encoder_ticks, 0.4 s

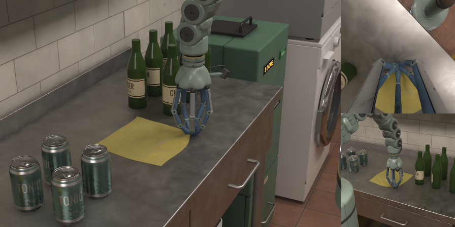R joints 6 22 -3 18 4 14 -81, 554 -29 13, 0 0 -100, 23 97 0, 3, tips 0 -5 193, 6 -2 193, 4 5 193, -6 9 192, -6 -2 193. Torso joints 294. Camera -25 1277 711, 40 -82 -41, -90 -44 0
2120,2300,2017,2252,2088,2207,1131,3,0,-5,193,6,-2,193,4,5,193,-6,9,192,-6,-2,193,294

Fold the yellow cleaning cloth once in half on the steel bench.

2115,2297,2014,2245,2091,2219,1147,53,0,28,175,-37,12,166,-23,-32,166,18,-26,169,37,12,166,294
